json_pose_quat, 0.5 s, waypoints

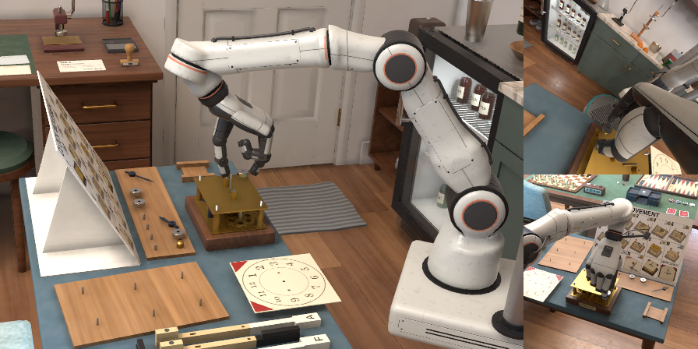R 564 49 104, 1 1 -100, -82 -57 -2, 27, tips 24 29 178, 22 95 178, 9 61 105, -14 57 94, -30 56 84. Base. Camera 71 1614 913, 25 -86 -45, -95 -31 7
{"arm": {"position": [0.564, 0.049, 0.104], "rotation": [0.007, -0.886, 0.464, -0.004], "gripper": 0.027, "thumb": [0.024, 0.029, 0.178], "index": [0.022, 0.095, 0.178], "middle": [0.009, 0.061, 0.105], "ring": [-0.014, 0.057, 0.094], "little": [-0.030, 0.056, 0.084]}, "base": [0.000, 0.000, 0.000]}

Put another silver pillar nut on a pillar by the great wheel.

{"arm": {"position": [0.584, 0.054, 0.136], "rotation": [0.002, -0.922, 0.387, -0.001], "gripper": 0.019, "thumb": [0.021, 0.038, 0.177], "index": [0.021, 0.095, 0.178], "middle": [0.008, 0.062, 0.105]}}
